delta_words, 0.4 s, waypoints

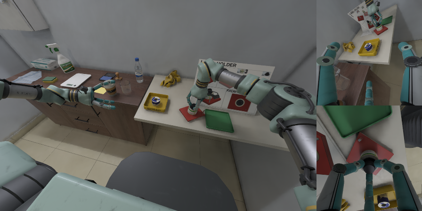R 224 470 457, 0 100 0, -92 0 -40, 28, tips 0 -21 147, 19 11 147, -19 11 147. L -250 384 434, 91 30 29, 31 -1 -95, 142, tips 0 82 147, 71 -41 147, -71 -41 147. Base. Camera 545, 0 72 69, 100 0 0

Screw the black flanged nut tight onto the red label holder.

R right 0 ccw 1 close 20t500520489i476486484m526485483 L right 0 tipaway 0
